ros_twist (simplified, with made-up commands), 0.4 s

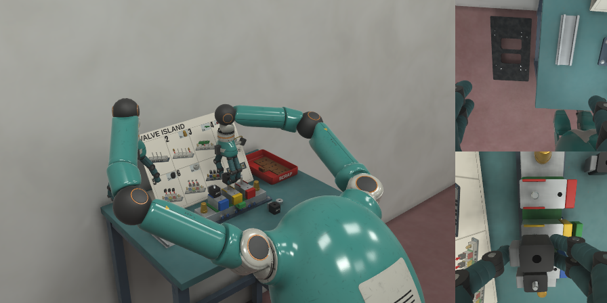R 535 -38 129, 0 1 -100, -100 -4 0, 40, tips 0 -29 146, 12 28 147, -12 28 147. L 470 346 261, 0 0 -100, 0 -100 0, 126, tips 0 75 145, 12 -74 147, -12 -74 147. Base. Camera -750 920 1007, 72 -54 -44, -61 -79 -3

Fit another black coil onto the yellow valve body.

right_twist: {linear: {x: 0.000, y: 0.000, z: -0.023}, angular: {x: 0.00, y: 0.00, z: 0.00}}
right_gripper: {position: 0.025}
right_thumb: {thumb_x: 0.000, thumb_y: 0.000, thumb_z: 0.000}
right_index: {index_x: 0.000, index_y: 0.000, index_z: 0.000}
right_middle: {middle_x: 0.000, middle_y: 0.000, middle_z: 0.000}
left_twist: {linear: {x: 0.000, y: 0.000, z: 0.000}, angular: {x: 0.00, y: 0.00, z: 0.00}}
left_gripper: {position: 0.126}
left_thumb: {thumb_x: 0.000, thumb_y: 0.000, thumb_z: 0.000}
left_index: {index_x: 0.000, index_y: 0.000, index_z: 0.000}
left_middle: {middle_x: 0.000, middle_y: 0.000, middle_z: 0.000}
cmd_vel: {linear: {x: 0.000, y: 0.000}, angular: {z: 0.000}}
